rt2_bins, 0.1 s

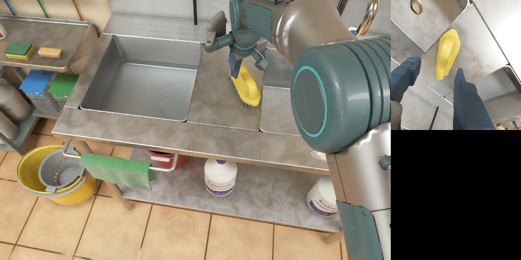R 754 248 1002, 23 7 -97, -53 85 -6, 70. Camera 162 234 1623, 52 13 -85, 17 -98 -4

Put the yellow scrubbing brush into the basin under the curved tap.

0 128 128 128 128 128 128 57
